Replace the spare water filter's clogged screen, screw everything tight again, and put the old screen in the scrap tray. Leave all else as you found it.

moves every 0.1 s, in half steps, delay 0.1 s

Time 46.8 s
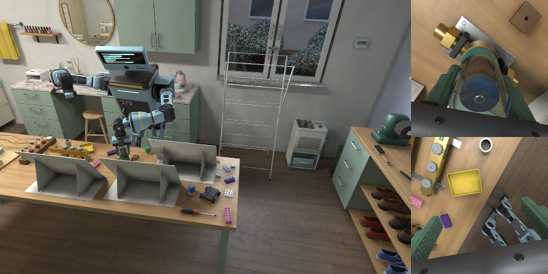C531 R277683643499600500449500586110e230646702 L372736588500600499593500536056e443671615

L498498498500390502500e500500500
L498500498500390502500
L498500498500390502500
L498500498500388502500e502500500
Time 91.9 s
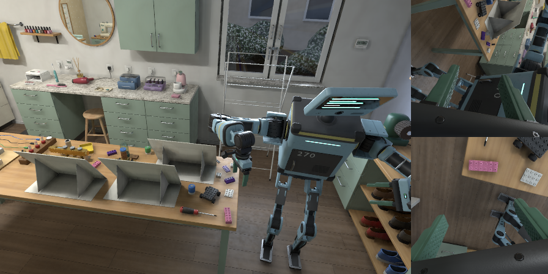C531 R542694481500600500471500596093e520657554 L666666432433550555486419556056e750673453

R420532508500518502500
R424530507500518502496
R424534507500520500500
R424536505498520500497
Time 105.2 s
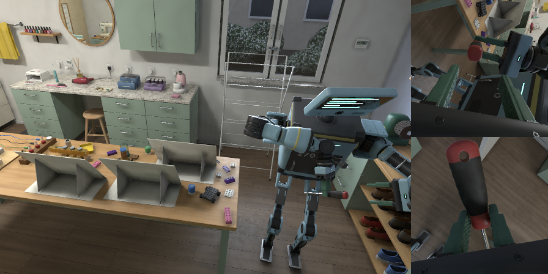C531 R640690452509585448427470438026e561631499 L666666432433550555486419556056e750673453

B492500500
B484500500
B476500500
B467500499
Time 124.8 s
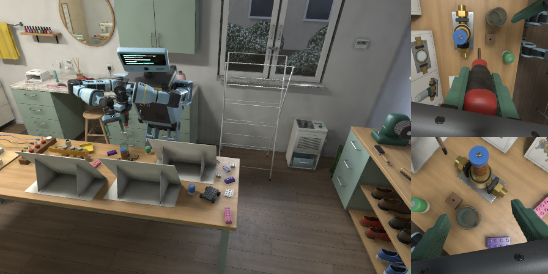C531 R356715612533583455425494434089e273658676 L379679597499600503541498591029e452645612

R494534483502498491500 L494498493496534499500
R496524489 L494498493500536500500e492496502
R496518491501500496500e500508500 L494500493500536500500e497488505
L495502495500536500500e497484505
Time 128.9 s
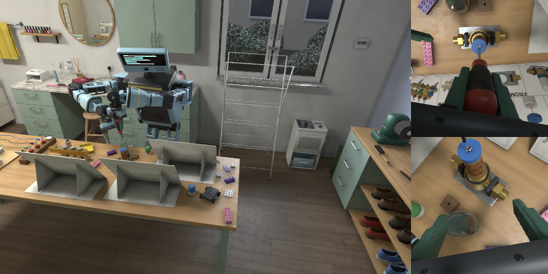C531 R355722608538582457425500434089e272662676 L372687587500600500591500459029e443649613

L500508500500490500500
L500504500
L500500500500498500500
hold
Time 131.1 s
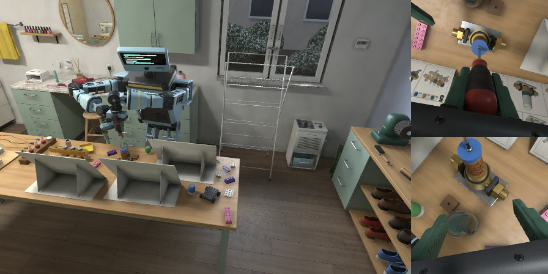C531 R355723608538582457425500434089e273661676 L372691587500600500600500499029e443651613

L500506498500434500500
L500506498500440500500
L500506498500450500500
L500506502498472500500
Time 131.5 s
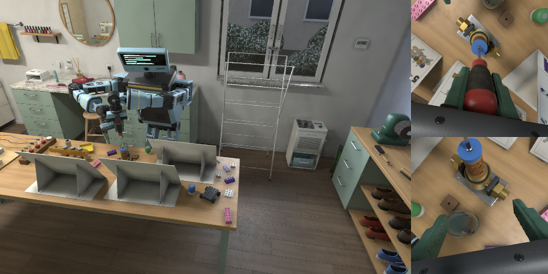C531 R355722608538582457425500434089e272662676 L372691587500600500592500539029e443650613

L498506500498490500500
hold
hold
L502506498500476502500
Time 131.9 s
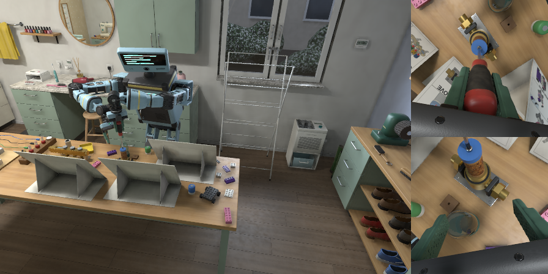C531 R355722608538582457425500434089e272662676 L372691587501600500586499550029e443650613

L502506500500450502500e508498498
L500506502498426500500
L500506502498408500500
L498506500500398500500e502496500
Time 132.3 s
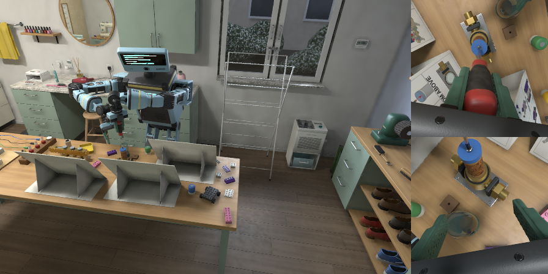C531 R355722608538582457425500434089e272661676 L372691587500600500566500575029e444649613

L496506501500398500500
L498506500500400500500
L498506498500400500500e505494503
L500506500500398502500
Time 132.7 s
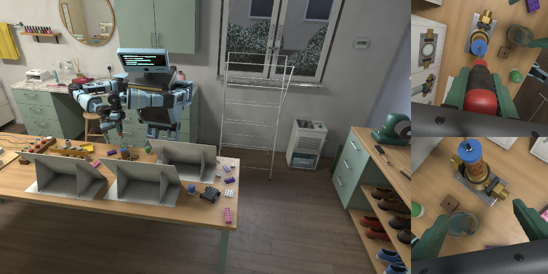C531 R355722608538582457425500434089e272662676 L372691588501600500489500599029e444648613

L496506503498398500500
L496506501498398500500
L498506498500398500500e500494502
L499506496500398502500
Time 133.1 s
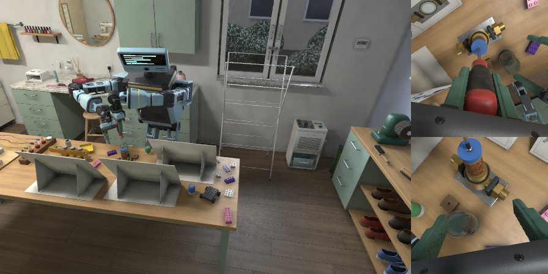C531 R355722608538582457425500434089e272662676 L372691588501600500424500565029e444646614

L497508496500398500500
L497508496500398500500e498492502
L498508498498400500500
L500508498498398500500
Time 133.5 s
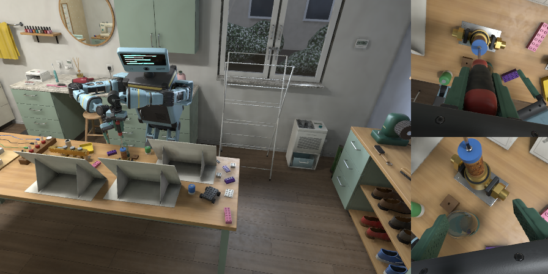C531 R355722608538582457425500434089e272662676 L372691588500600501400500505029e443645614

L499508496500398500500
L499508496500398500500e498492502
L497508496500398498500
L497508496500400498500
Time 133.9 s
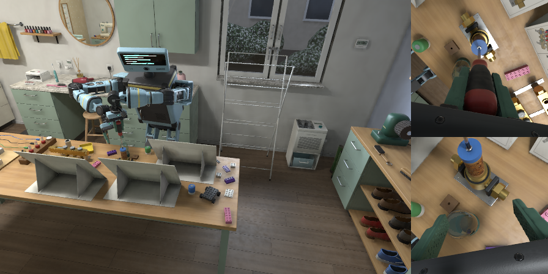C531 R355722608538582457425500434089e273661676 L371691588500600501430500429029e443643615

L502508498498402500500e500492500
L502508498498416500500
L502508498500436500500
L502508498500464500500
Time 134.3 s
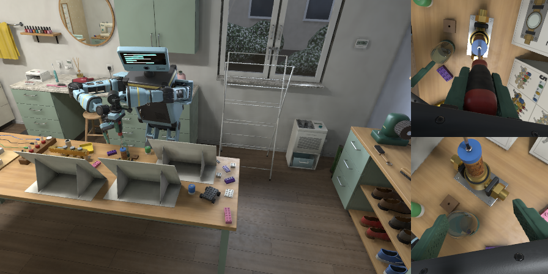C531 R355722608538582457425500434089e273661676 L371691587499600500482500402029e443642615

hold
hold
hold
L500504500500504498500
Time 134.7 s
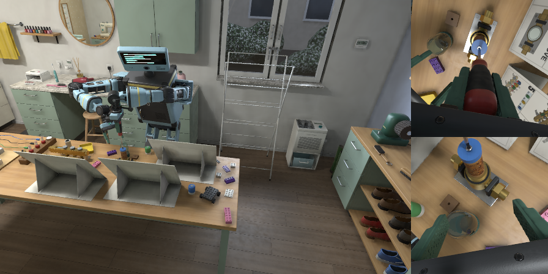C531 R355722608538582457425500434089e273661676 L372691587499600500498500400029e444641615

L500500500500506498500
L500494500
L502490500500506500500
L502490500500524500500
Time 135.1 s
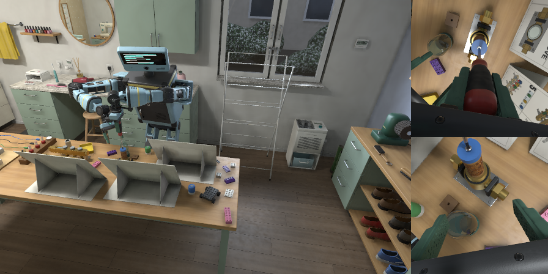C531 R355722608538582457425500434089e273661676 L372690587500600500494500400029e443641615

L500496500500548500500
L498500500500574500500
L498502500500594500500e498506498
L500500502500602500500
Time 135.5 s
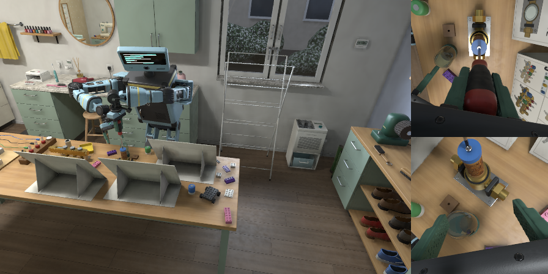C531 R355722608538582457425500434089e273661676 L371689587500600500454500411029e443642615

L500498502500606500500
L500500502500606500500
L500502502500606500500e500506498
L502500502500606500500
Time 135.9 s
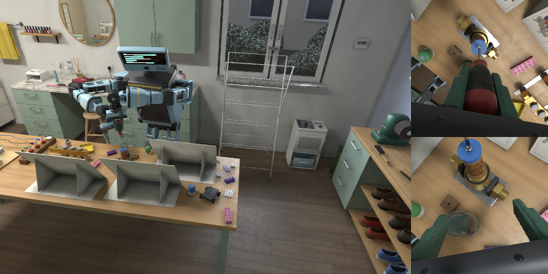C531 R355722608538582457425500434089e273661676 L371689588500600500405500469029e443644614

L502498500500606500500
L502500502500604500500e502506498
L502500500500606500500
L502500500500606500500
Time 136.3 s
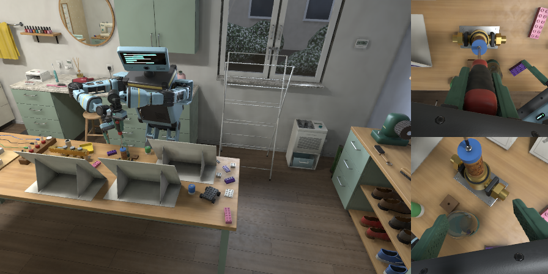C531 R355723608538582457425500434089e273661676 L372689588500600500411500545029e444646614

L502500500500604500500e502504500
L502500498500606500500
L500500498500604500500
L500502500500604500500e500506498
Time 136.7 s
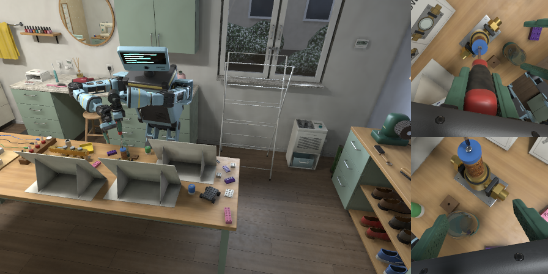C531 R355722608538582457425500434089e273660676 L372689587500600500469500595029e444647614

L500500500498606500500
L502498500498606500500
L500498498500606500500e498502500
L500500498500606500500
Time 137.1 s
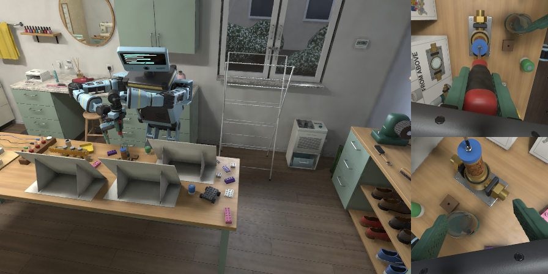C531 R355722608538582457425500434089e273661676 L372689587500600500553500585029e444648613

L500502498500604500500
L500502498500604500500e496502501
L498500498500604500500
L498498498500586500500
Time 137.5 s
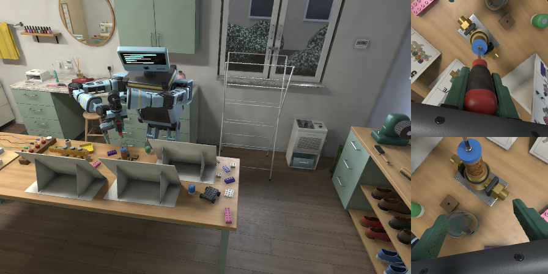C531 R355722608538582457425500434089e273660676 L372689587500600500597500523029e443649613

L500504500500564500500
L498498502498536500500
L500498502
hold
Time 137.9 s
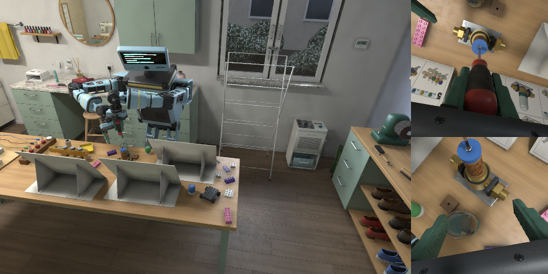C531 R355722608538582457425500434089e273661676 L372689587500600499600500493029e443650613

hold
L499502496502508500500
L499506496502514500500
L500508500500510500500
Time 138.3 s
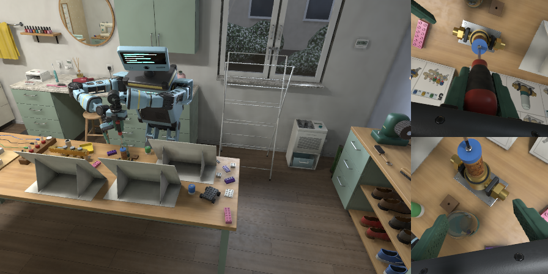C531 R355722608538582457425500434089e273661676 L372690587500600500599500489029e443650613

L500508502
L500506500
L500506498500498500500
L500506498500482500500
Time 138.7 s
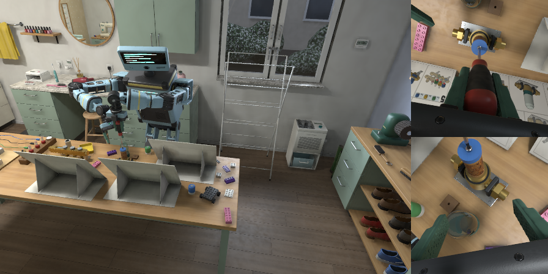C531 R355722608538582457425500434089e273660676 L372691587500600500599500487029e443651613

L500506500500458500500e504496499
L502506500500428500500
L502508500500404500500
L500508500500392500500e506498499
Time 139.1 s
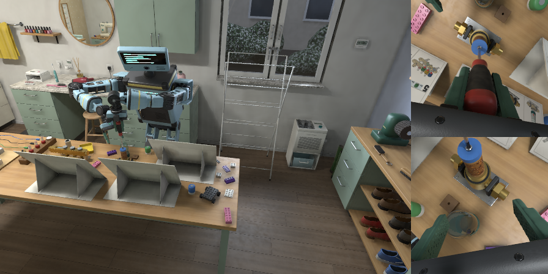C531 R355723608538582457425500434089e273661676 L372691587500600500597500525029e443650613

L500508500500390500500
L500508500500390500500
L500508500500390500500e506496501
L500508500500390500500
